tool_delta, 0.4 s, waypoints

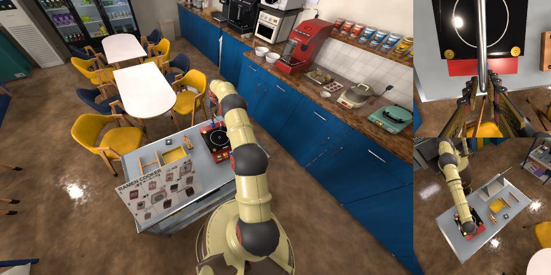R 54 829 826, 0 100 -1, -92 0 -40, 17. Base. Head -19 53. Camera 1013, 0 80 60, 100 0 0

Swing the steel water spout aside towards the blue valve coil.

R500499495500499500483 B500501500
